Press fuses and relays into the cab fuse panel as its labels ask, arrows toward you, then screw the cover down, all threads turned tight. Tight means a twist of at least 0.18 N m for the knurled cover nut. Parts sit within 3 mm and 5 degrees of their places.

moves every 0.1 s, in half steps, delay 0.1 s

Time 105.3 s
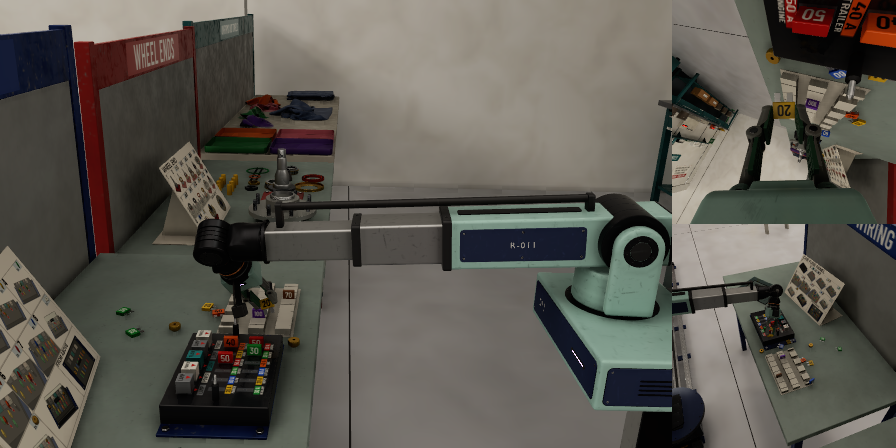C519 R467649568533575558407535508027e472603538

R490504318554488532500
R489512321553486535500
R491520329547484535500
R490530342541482533500
R492540376532484526500
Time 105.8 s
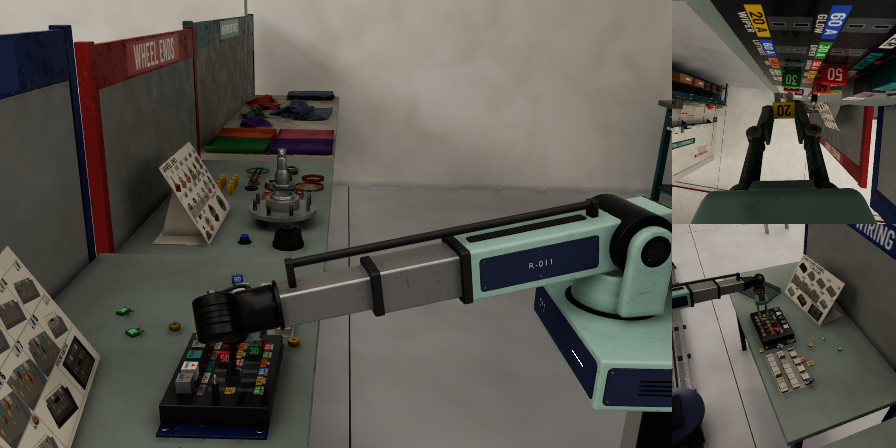C519 R465651533512553584401511508027e481615494

R495546409524488516500
R498538447
hold
hold
hold
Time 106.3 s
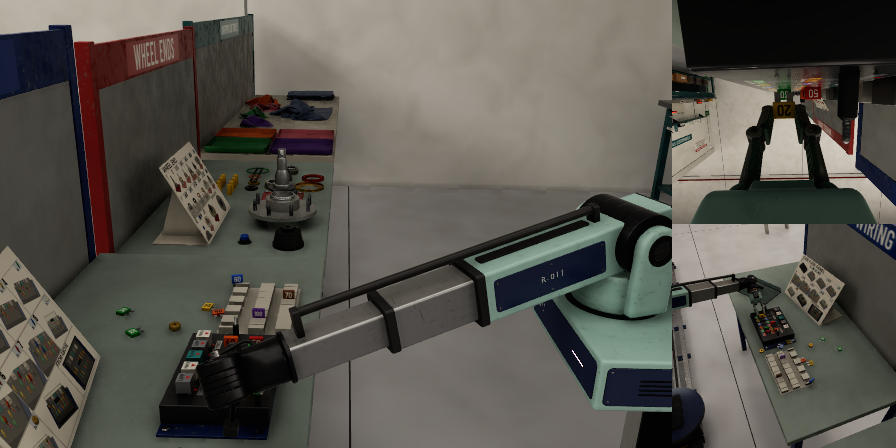C519 R464657518502543590400501502027e486627475

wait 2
R500506500501500502500
R500512500
R500518500
R500522500
R500522500
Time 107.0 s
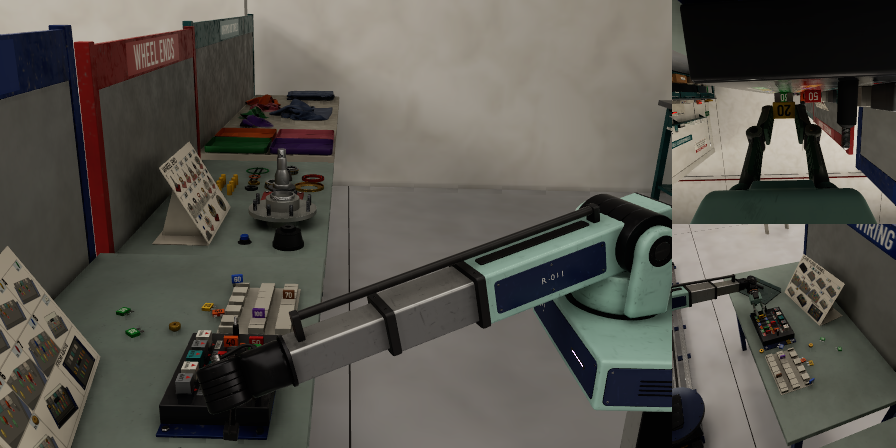C519 R464659518502542591400500502027e486629474

R500522500
R500524500
R498526501
R498524501
hold
